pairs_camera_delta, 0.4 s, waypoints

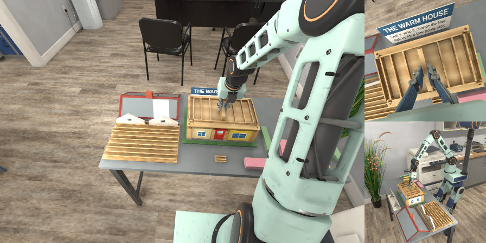R 187 -67 802, 1 39 92, 100 6 -3, 13. Base. Camera 729, 0 -63 -78

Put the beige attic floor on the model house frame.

position x=+1 y=+2 z=+4 rotation rx=+0.2 ry=+0.5 rz=-0.4 grip=-13 | base forward=+0 left=+0 turn_left=+0.0
